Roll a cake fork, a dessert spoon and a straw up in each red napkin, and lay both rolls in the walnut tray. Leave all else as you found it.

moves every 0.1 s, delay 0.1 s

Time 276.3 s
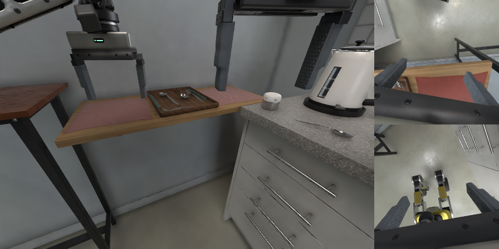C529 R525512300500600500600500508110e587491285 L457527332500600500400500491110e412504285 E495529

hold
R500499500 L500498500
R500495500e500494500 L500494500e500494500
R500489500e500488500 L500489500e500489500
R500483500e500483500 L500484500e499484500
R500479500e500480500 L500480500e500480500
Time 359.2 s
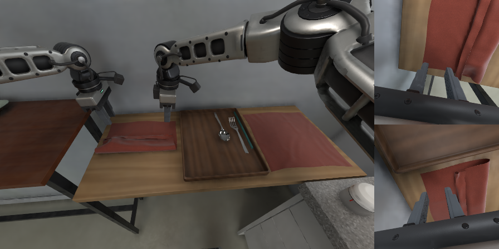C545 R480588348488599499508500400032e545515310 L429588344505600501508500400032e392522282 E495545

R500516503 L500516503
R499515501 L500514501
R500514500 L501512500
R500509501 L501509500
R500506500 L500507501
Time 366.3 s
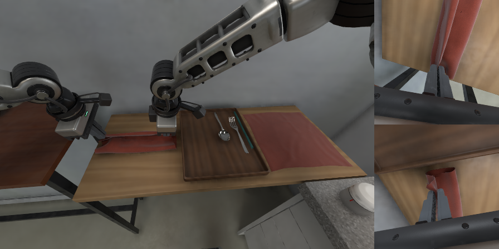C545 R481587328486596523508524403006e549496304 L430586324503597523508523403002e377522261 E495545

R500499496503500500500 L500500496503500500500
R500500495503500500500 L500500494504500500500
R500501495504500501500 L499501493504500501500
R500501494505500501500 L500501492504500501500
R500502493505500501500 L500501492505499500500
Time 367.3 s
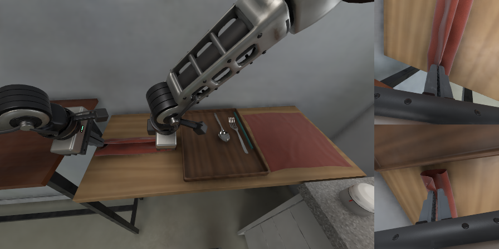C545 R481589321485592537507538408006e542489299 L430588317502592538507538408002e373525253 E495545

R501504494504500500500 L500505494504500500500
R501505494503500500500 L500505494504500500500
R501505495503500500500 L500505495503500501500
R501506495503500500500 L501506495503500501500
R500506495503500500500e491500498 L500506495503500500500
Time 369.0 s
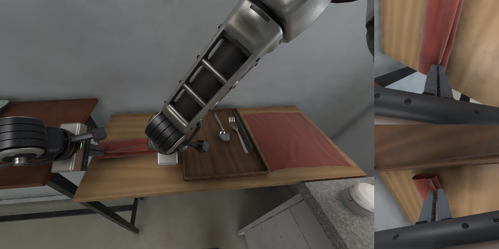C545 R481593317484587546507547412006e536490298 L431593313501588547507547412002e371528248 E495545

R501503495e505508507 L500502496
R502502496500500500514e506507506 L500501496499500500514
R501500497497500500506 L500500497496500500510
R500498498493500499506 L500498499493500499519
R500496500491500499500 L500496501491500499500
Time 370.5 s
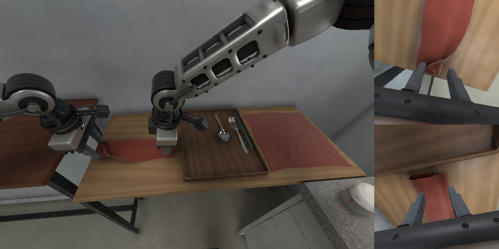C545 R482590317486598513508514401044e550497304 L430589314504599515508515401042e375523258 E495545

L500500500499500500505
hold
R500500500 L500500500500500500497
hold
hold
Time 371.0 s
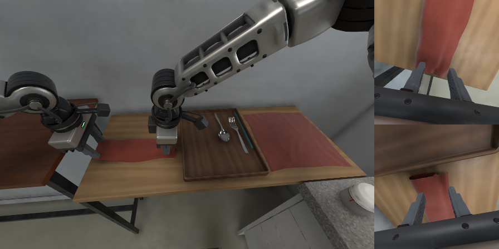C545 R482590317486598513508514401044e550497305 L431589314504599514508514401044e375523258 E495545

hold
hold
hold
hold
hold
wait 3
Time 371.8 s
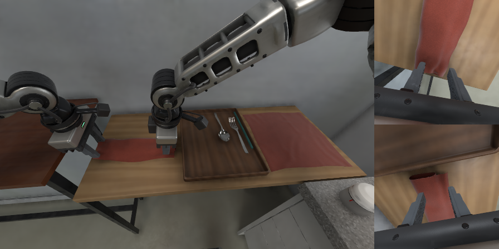C545 R482589317486598513508514401044e550497305 L431589314504599514508514401044e375523258 E495545

hold
hold
hold
R503494500498499499503 L500499500500500500505
R507488500497498498497 L500498501499500500500
R512480500495497496500 L501496502498500500500
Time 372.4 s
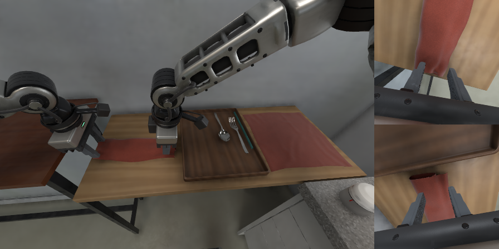C545 R483588317487599511509513401046e552497304 L431589314504599514508514401049e376523259 E495545

R517474499493495495500 L501494502497500500505
R521474500493493495500 L502493501496500500500e503492505
R523477502494492495500 L502493500496500500505
R526481503497489497500 L503494500496500501500
R529485504499486498497 L504495500496500501503
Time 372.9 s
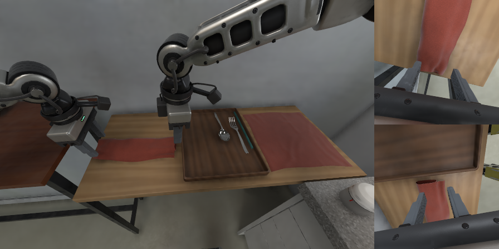C545 R493575318495600500521501402041e564495303 L431586314504600507508507401059e378520262 E495545

R531487506500484499507e527498493 L504497501
R531488508501484499500e527498492 L504498501498500500503
R531490508501485498500e527501492 L504499501
R532491508500485498500e526503492 L505500501499500500504
R532491507500484499500e526503490 L506500501
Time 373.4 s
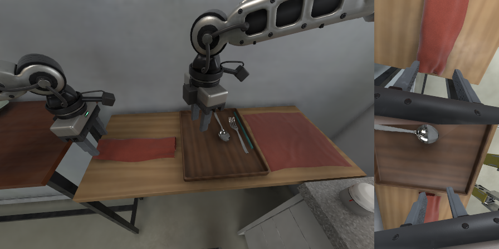C545 R510568321497600500549501413038e579495298 L434584315503600503508503400069e379519265 E495545

R531491507500484499497 L506500502500500501503
R530491506500485499507 L507500502
R529492507501485499500 L508500502499500500503
R528494507501484498500 L508500501
R527496507500484498500 L508500501500500501503
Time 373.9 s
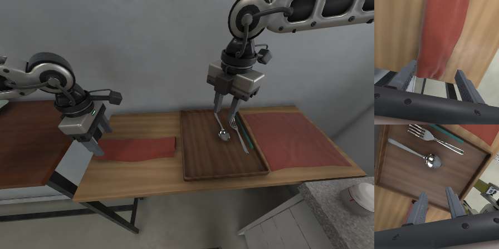C545 R527563325499600500572501431035e592498293 L437584316502600502508502400075e382518269 E495545

R525497506500485499500 L509501502
R524498505500485500503 L509501503500500500503
R522498503500484500500e514504490 L510500503499500500500
R521498503500484499494 L511500503499500500503
R520498504500485499500 L511500503
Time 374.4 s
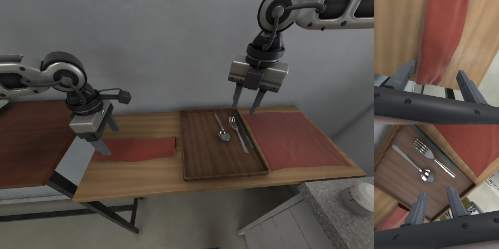C545 R540562328500600500590500456038e601501288 L443584317501600501508501400084e386517274 E495545

R520498505500485500500 L512500502500500500504
R520499504500485500500 L512500501500500501500
R519500503500484500500 L512499500499500501503
R518500502500484500500 L513499500
R517500502500485500500 L514499501
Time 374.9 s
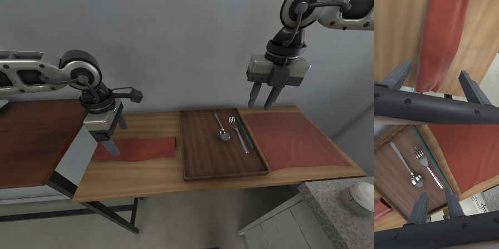C545 R551561330500600500599500484032e607505284 L449584318500600500508500400091e390517279 E495545

R515500503500486500503 L513500501
R513500503500488500500 L511500500500500500503
R510500502500491499495 L509500500
R507500500501493499500 L507500500
Re502498497
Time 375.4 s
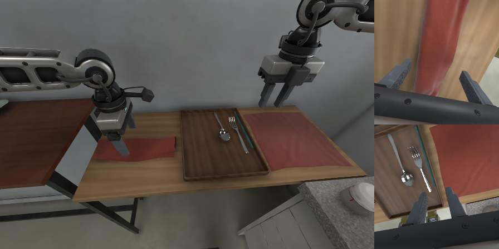C545 R558561331500600500600500506030e610508281 L455584318500600500508500400094e394516282 E495545

hold
hold
hold
hold
hold
L500502501500500500504
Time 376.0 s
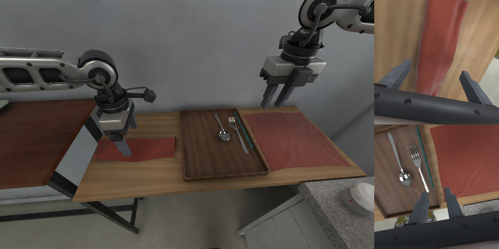C545 R558561331500600501600499508030e610507281 L456584318500600500508500400094e394516282 E495545

L500505501500500500503
L500509501
L500511502
L500512502499500500500e503502503
L499514501499500501503
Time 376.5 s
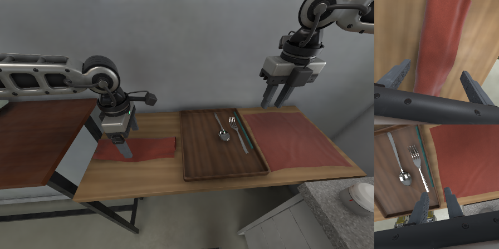C545 R558561331500600501600499508030e610507281 L456588319500600500508500400097e395518283 E495545

L499515501
L500515500
L500514499
L500512500
L500509500
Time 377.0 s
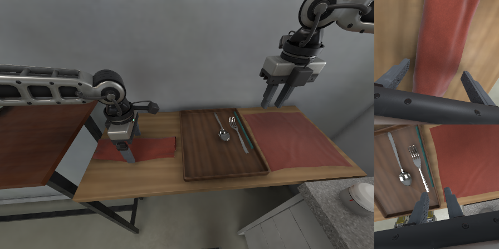C545 R558561331500600501600499508030e610507281 L455596319499600499508499400100e396521285 E495545

L499506500
hold
hold
hold
L500500501500500500497
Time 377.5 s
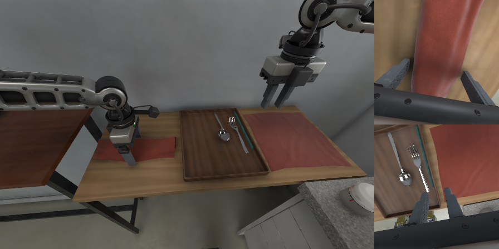C545 R558561331500600501600499508030e610507281 L455598319499600499508499400100e396522285 E495545

hold
L501500500500501500497
hold
L500500500500500500497
L499500501
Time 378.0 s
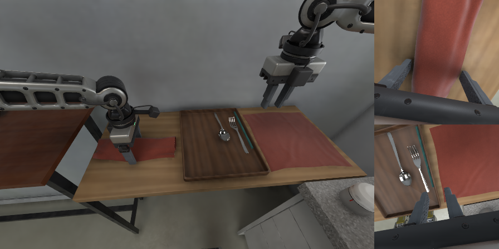C545 R558561331500600501600499508030e610507281 L455598319499600499507499400091e396522285 E495545

L499500501500500500497
hold
L500500500500500500497
hold
L500500500500500500497
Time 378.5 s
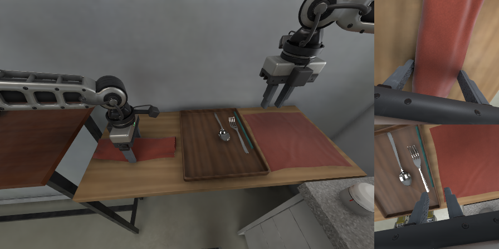C545 R558561331500600501600499508030e610507281 L455598319499600499507499400085e396522285 E495545

L500500501
L500500501500500500497
hold
L500500500500500500497
hold
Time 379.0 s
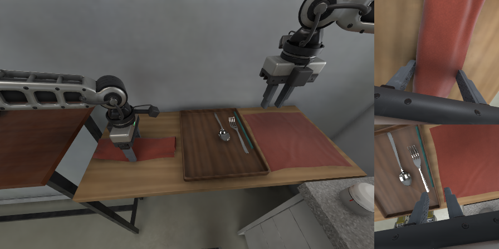C545 R558561331500600501600499508030e610507281 L455598320499600499507499400076e396522285 E495545

hold
hold
L500500500500500500497
hold
L500500501500500500497
hold
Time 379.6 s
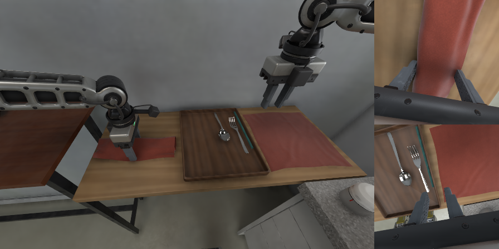C545 R558561331500600501600499508030e610507281 L455598320499600499507499400070e396522285 E495545

L500500500500500500497
hold
hold
hold
L500500500500500500497
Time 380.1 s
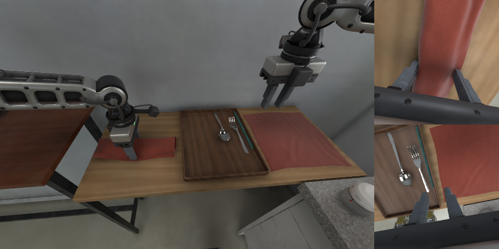C545 R558561331500600501600499508030e610507281 L455598320499600499508499400067e396522285 E495545

hold
L500499500500500500497
hold
L500500500500500500497
hold
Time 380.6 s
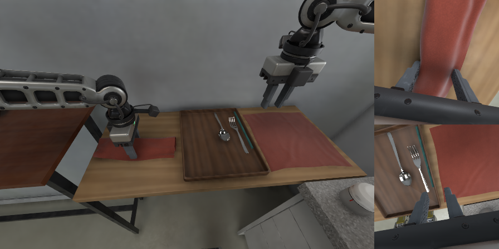C545 R558561331500600501600499508030e610507281 L455598320499600499508499400058e396522285 E495545

hold
hold
L500500501500500500497
hold
L500500501500500500497
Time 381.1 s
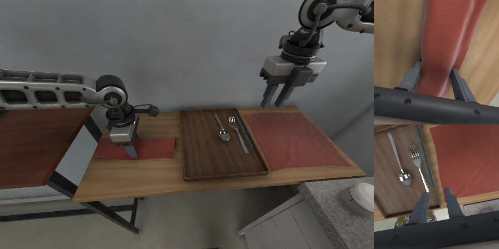C545 R558561331500600501600499508030e610507281 L455598320499600499508499400055e396522285 E495545

hold
hold
hold
L500500500500500500497
hold
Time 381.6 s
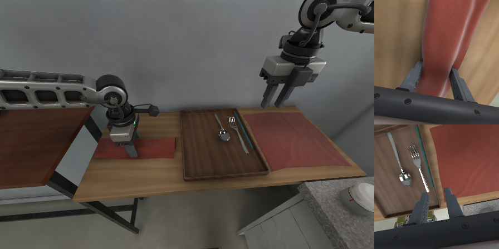C545 R558561331500600501600499508030e610507281 L455598320499600499508499400049e396522285 E495545

L500500500500500500497
hold
L500500500500500500497
hold
hold
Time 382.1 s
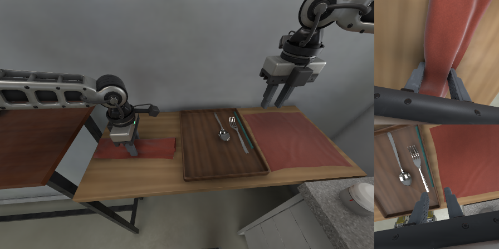C545 R558561331500600501600499508030e610507281 L455598320499600499508499400043e396522285 E495545

hold
hold
hold
L500500500500500500504
hold
hold
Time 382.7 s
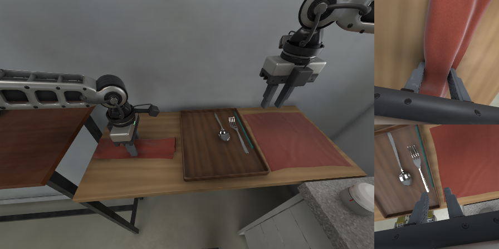C545 R558561331500600501600499508030e610507281 L455598320499600499508499400047e396522285 E495545

L500500500500500500497
hold
hold
L500500501500500500497
hold
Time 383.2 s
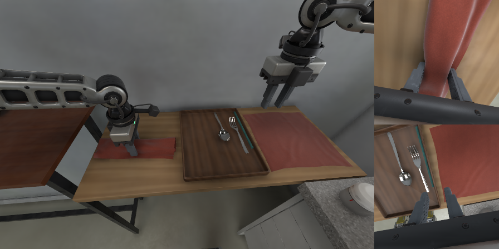C545 R558561331500600501600499508030e610507281 L455598321499600499508499400041e396522285 E495545

L500500500500500500497
hold
L500500500500500500497
hold
hold
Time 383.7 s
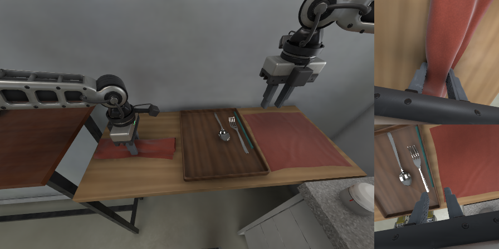C545 R558561331500600501600499508030e610507281 L455598321499600499508499400035e396522285 E495545

L500501500500500500497
hold
L500500500500500500497
hold
hold
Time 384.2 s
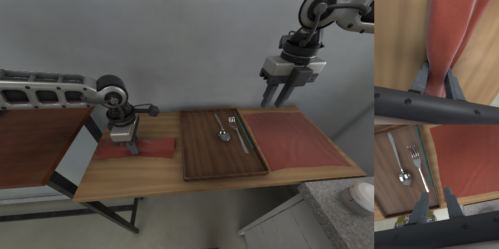C545 R558561331500600501600499508030e610507281 L455598321499600499508499400029e396522285 E495545

hold
L500500501500500500497
hold
L500500500500500500497
hold
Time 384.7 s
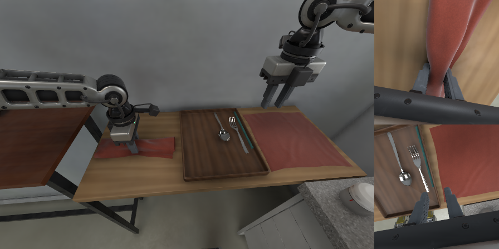C545 R558561331500600501600499508030e610507281 L455598321499600499508499400024e396522285 E495545

L499500500500500500497
hold
hold
L500500500500500500497
hold
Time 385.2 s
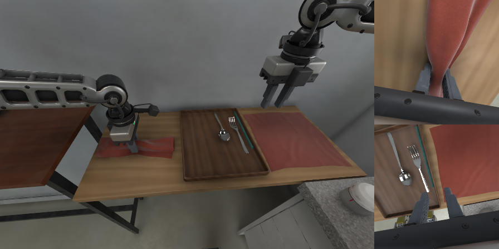C545 R558561331500600501600499508030e610507281 L455598321499600499508499400018e396522285 E495545

L500500500500500500497
hold
L500500500500500500497
hold
L500500500500500500497
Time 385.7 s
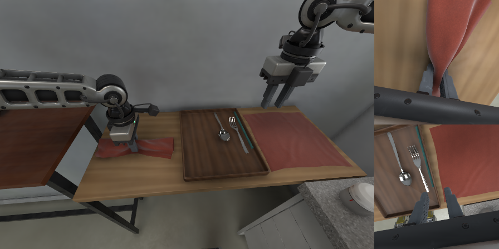C545 R558561331500600501600499508030e610507281 L455598321499600499508499400013e396522285 E495545

hold
L500501500500500500497
hold
hold
hold
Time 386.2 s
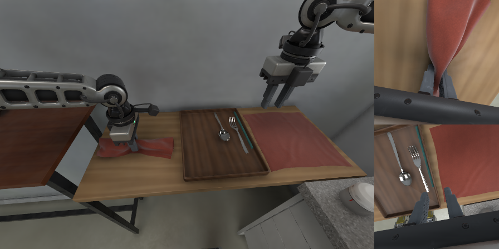C545 R558561331500600501600499508030e610507281 L455598321500600499508499400011e396522285 E495545

hold
hold
hold
L500499500
L500498500
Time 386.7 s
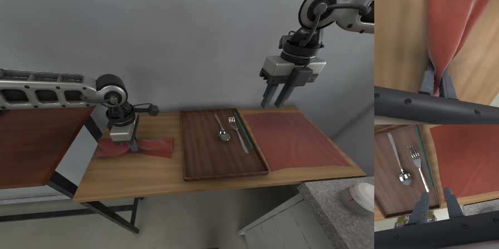C545 R558561331500600501600499508030e610507281 L455598321499600499508499400011e396522285 E495545

L500496501
L500493501
L500491501
L501491500500500499497
L501491501
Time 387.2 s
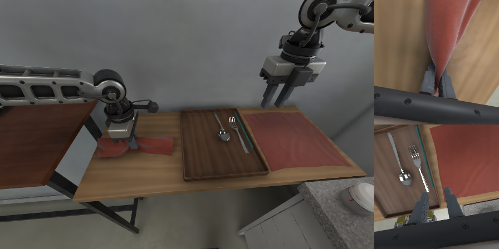C545 R558561331500600501600499508030e610507281 L455594321500600499508499400008e395521284 E495545

L500491501
L500491501
L501491501500499500500
L501491501
L500491500
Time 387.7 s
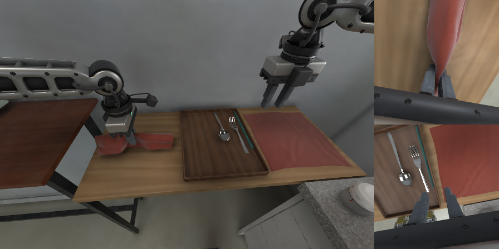C545 R558561331500600501600499508030e610507281 L455590321500600499508499400008e395519284 E495545

L500494499
L500496499
hold
hold
hold
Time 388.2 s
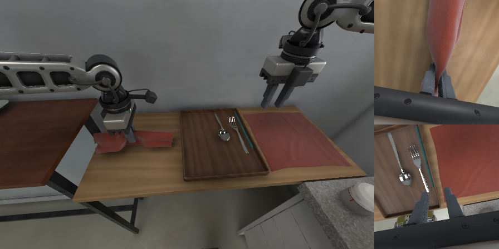C545 R558561331500600501600499508030e610507281 L455588321500600499508499400008e395518284 E495545

hold
hold
hold
L502496500501499500500
L504491501501497500500
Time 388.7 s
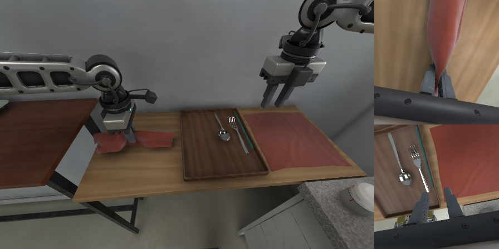C545 R558561331500600501600499508030e610507281 L455587321500600500509500400008e395518284 E495545

L507485501500495501500
L509482501500494501500e508487503
L511486502501492500500
L512492502501490500500
L513496502500488500500
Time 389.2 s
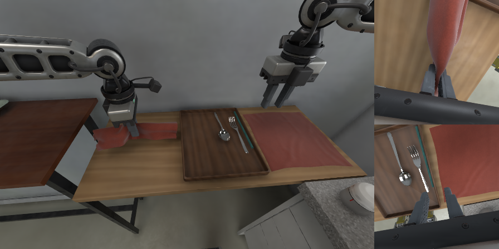C545 R558561331500600501600499508030e610507281 L461580322500600501522501403008e399513286 E495545

L513497503500488500500
L514498502500488500500
L514498502500488500500
L514499502500488500500
L514500503500488500500
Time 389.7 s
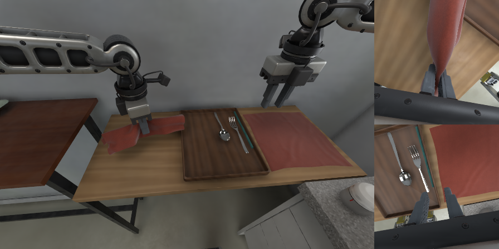C545 R558561331501600501600499508030e610507281 L468579323499600501544501410008e405512290 E495545

L514500503500488500500
L514499503500488500500
L513499503500488500500
L513499503500488500500
L513499503500488500500
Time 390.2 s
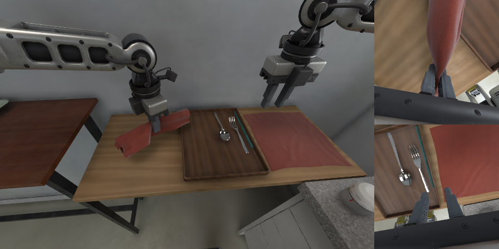C545 R558561331501600501600499508030e610507281 L475579325499600500564501423008e412511293 E495545

L514499502500488500500
L514498502500488500500
L514499502500488500500
L513500503501488500500
L512501503500488500500
